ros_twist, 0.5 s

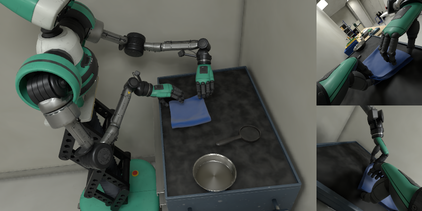R 398 24 29, 37 1 -93, 92 7 37, 57, tips 15 11 125, 21 83 125, 4 83 125, -13 83 122, -27 85 109. L 523 20 45, -4 -21 -98, 16 96 -22, 0, tips 15 -35 125, 20 -52 126, 3 -48 126, -12 -47 122, -27 -49 109. Camera 398 -898 889, -6 72 -69, 99 -4 -13

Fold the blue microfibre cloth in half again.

right_twist: {linear: {x: 0.027, y: 0.000, z: 0.021}, angular: {x: 0.00, y: 0.00, z: 0.00}}
right_gripper: {position: 0.057}
right_thumb: {thumb_x: 0.000, thumb_y: 0.000, thumb_z: 0.000}
right_index: {index_x: 0.000, index_y: 0.000, index_z: 0.000}
right_middle: {middle_x: 0.000, middle_y: 0.000, middle_z: 0.000}
right_ring: {ring_x: 0.000, ring_y: 0.000, ring_z: 0.000}
right_little: {little_x: 0.000, little_y: 0.000, little_z: 0.000}
left_twist: {linear: {x: 0.000, y: 0.000, z: 0.000}, angular: {x: 0.00, y: 0.00, z: 0.00}}
left_gripper: {position: 0.000}
left_thumb: {thumb_x: 0.000, thumb_y: 0.000, thumb_z: 0.000}
left_index: {index_x: 0.000, index_y: 0.000, index_z: 0.000}
left_middle: {middle_x: 0.000, middle_y: 0.000, middle_z: 0.000}
left_ring: {ring_x: 0.000, ring_y: 0.000, ring_z: 0.000}
left_little: {little_x: 0.000, little_y: 0.000, little_z: 0.000}
